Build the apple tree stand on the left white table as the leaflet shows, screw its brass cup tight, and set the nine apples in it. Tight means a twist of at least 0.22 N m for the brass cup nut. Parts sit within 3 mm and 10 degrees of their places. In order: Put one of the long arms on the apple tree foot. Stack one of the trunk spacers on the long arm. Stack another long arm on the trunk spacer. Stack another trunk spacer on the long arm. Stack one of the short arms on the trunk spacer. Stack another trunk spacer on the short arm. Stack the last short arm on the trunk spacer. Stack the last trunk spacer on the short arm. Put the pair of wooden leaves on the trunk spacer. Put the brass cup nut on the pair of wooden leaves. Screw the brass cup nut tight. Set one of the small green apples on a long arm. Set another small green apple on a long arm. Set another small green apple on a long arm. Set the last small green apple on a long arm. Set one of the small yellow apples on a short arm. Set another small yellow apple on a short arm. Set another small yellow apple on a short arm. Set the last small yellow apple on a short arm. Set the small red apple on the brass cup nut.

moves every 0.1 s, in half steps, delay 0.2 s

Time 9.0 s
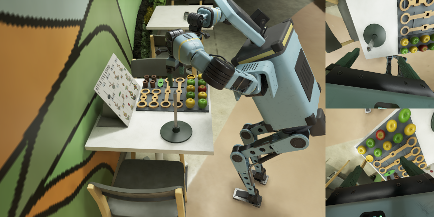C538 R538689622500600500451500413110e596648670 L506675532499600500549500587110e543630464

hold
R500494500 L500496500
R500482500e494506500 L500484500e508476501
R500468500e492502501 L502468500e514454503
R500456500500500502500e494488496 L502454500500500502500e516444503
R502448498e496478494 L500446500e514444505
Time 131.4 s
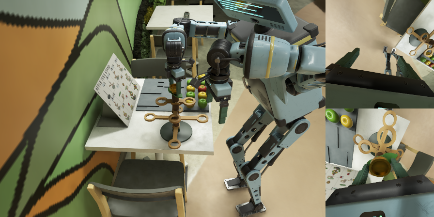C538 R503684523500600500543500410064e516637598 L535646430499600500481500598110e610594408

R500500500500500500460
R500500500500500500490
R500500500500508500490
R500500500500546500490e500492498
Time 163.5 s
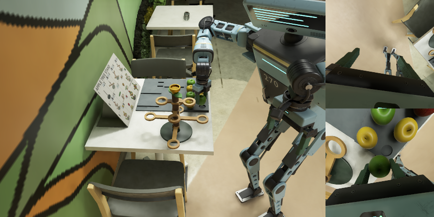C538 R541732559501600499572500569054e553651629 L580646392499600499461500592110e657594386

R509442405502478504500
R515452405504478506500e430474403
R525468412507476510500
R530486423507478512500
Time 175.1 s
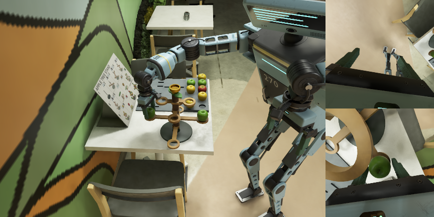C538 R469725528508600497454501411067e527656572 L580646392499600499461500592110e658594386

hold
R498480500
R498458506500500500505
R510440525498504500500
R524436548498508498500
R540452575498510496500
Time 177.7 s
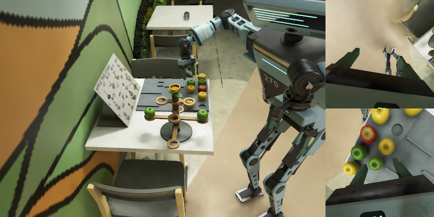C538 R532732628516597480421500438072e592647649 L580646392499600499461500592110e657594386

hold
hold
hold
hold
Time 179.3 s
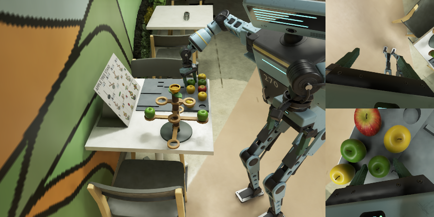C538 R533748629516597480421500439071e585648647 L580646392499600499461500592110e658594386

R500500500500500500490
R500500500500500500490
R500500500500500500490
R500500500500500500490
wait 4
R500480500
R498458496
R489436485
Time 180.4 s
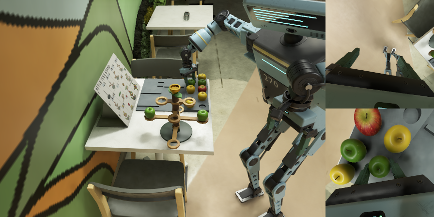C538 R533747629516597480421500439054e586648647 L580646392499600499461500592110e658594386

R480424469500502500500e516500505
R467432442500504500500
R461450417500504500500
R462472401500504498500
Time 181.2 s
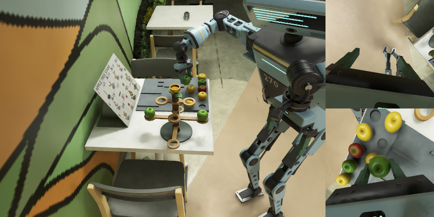C538 R522728601515597480418501442054e577649644 L580646392499600499461500592110e657594386

R480508391500504500500
R478510399500504500500
R477512411
R481510437498502502500e455504465
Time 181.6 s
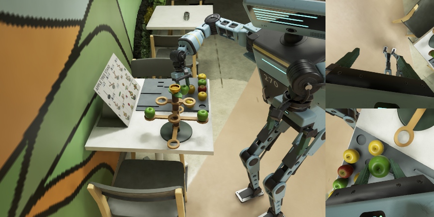C538 R517729577515597479417501445054e561651635 L580646392499600499461500592110e657594386

R487508463
R493504483
hold
hold
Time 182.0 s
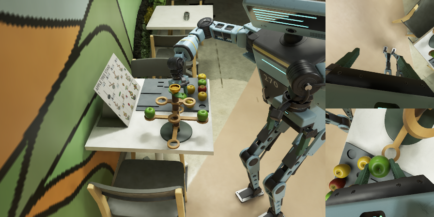C538 R513731565514597478416500446054e554652630 L580646392499600499461500592110e657594386

hold
hold
R489502483
R477508466
R475520462
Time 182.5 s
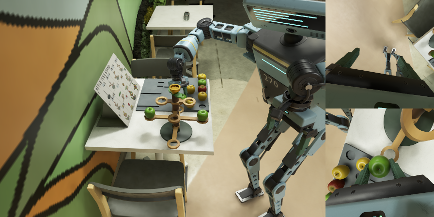C538 R513732565514597478416500446054e554652630 L580646392499600499461500592110e658594386

R479530467
R488530481
R496524494
R500514500
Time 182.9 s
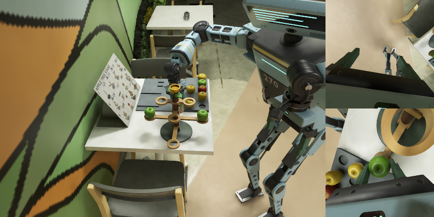C538 R508736557514597478416500446054e548655623 L580646392499600499461500592110e657594386

hold
hold
R500502502502500500513
hold
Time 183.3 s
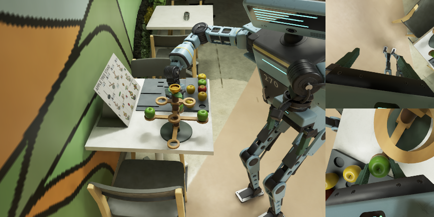C538 R508739556514597478416500446054e547656622 L580646392499600499461500592110e658594386

hold
hold
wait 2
R496480502
R497460510498502498505
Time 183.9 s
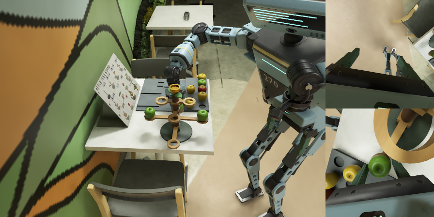C538 R508739557514597479416500446067e547656621 L580646392499600499461500592110e658594386

R511448533496514498500
R527448558494528496500
R544466577490540495500
R557488588488546495500
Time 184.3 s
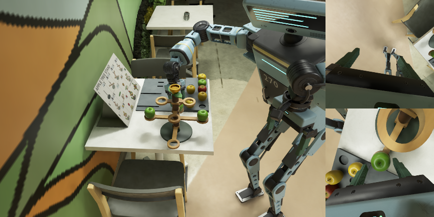C538 R509732560513596477414500450072e550653626 L580646392499600500461500592110e658594386

R561500592486546495500
R561502592486546497500
R561504592488548499500e628482548
R563504593488548499500e633484536
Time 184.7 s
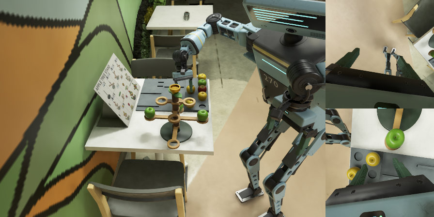C538 R520728579507593465402500480072e573649642 L580646392499600500461500592110e658594386

R561502594486546501500e630484522
R560502596486546501500e627486510
R559502594486546503500e622492499
R559504594488546505500e617498489
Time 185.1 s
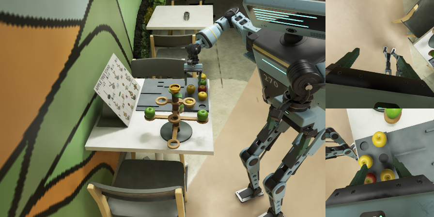C538 R534728599492589455401499517072e602645650 L580646392499600500461500592110e658594386

R553512586490542505500e605508484
R544520575492536505500e585520481
R530528550494524502500e547518488
R514530523496514502500e518514495
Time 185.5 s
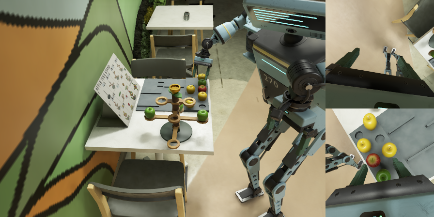C538 R547730620473584453413500550072e628645648 L580646392499600500461500592110e658594386

R503520508e502508500
Re500504500
R500500500
hold
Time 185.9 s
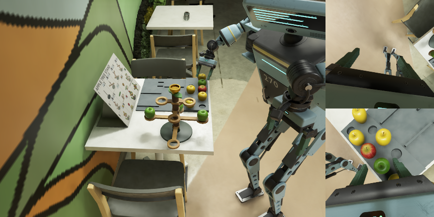C538 R551735627465582454420500561072e635648647 L580646392499600499461500592110e658594386

hold
hold
R498516498
R496532498
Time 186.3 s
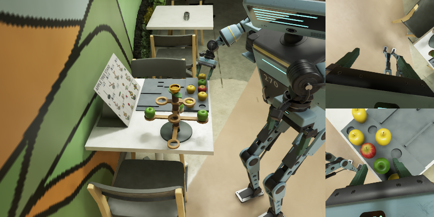C538 R551735627465582454420500560072e635649647 L580646392499600499461500592110e658594386

R496540500
R500540500
R500536500
R500530500
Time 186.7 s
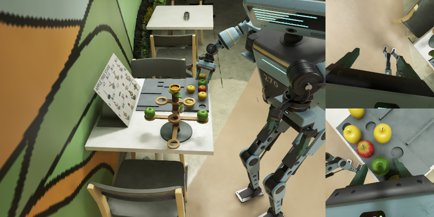C538 R551743626465582454420500560072e631653648 L580646392499600499461500592110e658594386

R500518500
R500506500
hold
R502500500502500500460
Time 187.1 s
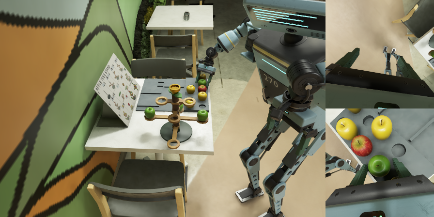C538 R550748626465582454420500560072e630655648 L580646392499600499461500592110e658594386

R500500500502500500460
R500500500500500500460
R500500500498500500490
R500498500500500500490
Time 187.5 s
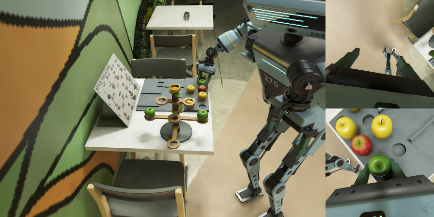C538 R551748626465582455420499560054e630654648 L580646392499600499461500592110e658594386

R500500500500500500490
R500500500500500500490
hold
hold
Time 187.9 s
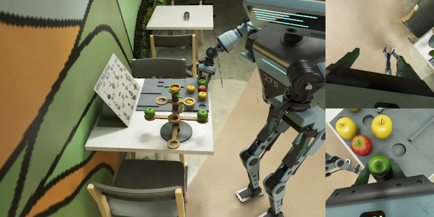C538 R551748626465582454420500560054e630655648 L580646392499600499461500592110e658594386

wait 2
R500480500e512494497
R496460498502502498500
R479446490507514491500
R462442481513526487500
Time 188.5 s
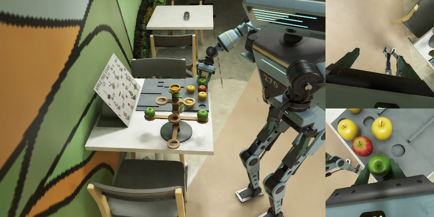C538 R550743626465583455421500561054e631652648 L580646392500600499461500592110e657595386

R460452471515528485500e430412507
R465466465515524485500e424430502
R471474460513522485500e430450499
R473476460513524483500e442476498
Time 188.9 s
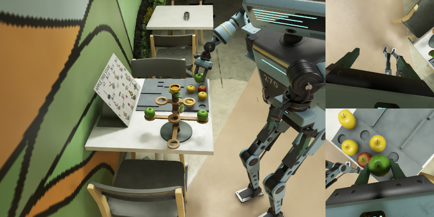C538 R543733622468590470432500573054e621637649 L580646392499600499461500592110e657594386

R474472450514526479500
R477468436514528477500
R482464423516530477500
R489464409514530475500
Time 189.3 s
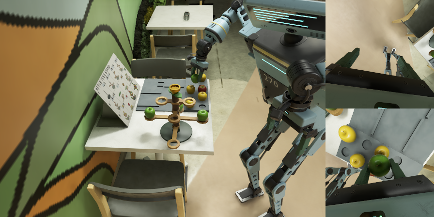C538 R537726609479597487449501586054e604632649 L580646392499600499461500592110e657594386

R496462398512530475500
R504464393510528475500
R510466393506524477500
R512468393505522482500
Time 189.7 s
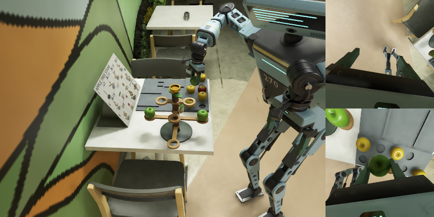C538 R536718587496600499469500595054e583642646 L580646392499600499461500592110e657594386

R514470391505522486500
R513472389503520488500e399546434
R513474387501520490500
R513476387499522492500
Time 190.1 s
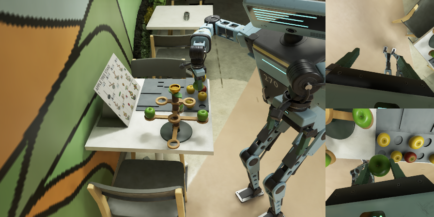C538 R538711563508600502485499599054e560653634 L580646392499600499461500592110e657594386

R513480387500522494500
R509482387500520498500
R503486385500522502500e432516395
R497490384500524506500
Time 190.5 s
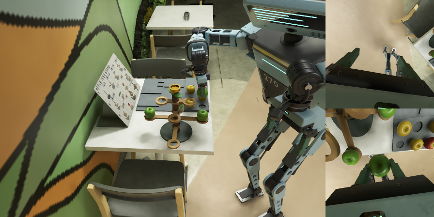C538 R541707538512599500501499600054e541661613 L580646392499600499461500592110e657594386

R493494384501524508500
R485500387501526512500
R477508389501530516500
R466514392504532522500
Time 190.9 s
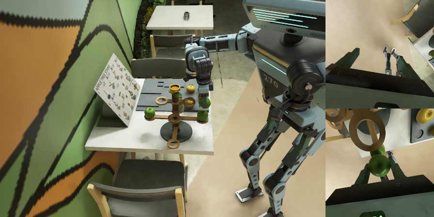C538 R539705515507600500517499599054e532663594 L580646392499600499461500592110e657594386

R452520397508532523500
R441528406510534527500
R431536415512536529500
R420542428516538531500e516494392
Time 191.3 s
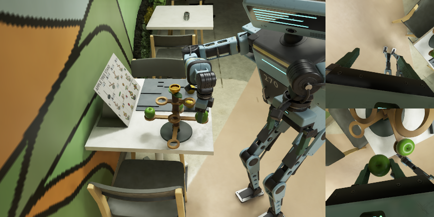C538 R529710489490599507544499590054e528664561 L580646392499600499461500592110e657594386

R417546444518538531500e522494398
R421544462518532527500
R426542474518528523500
R433538485517524519500
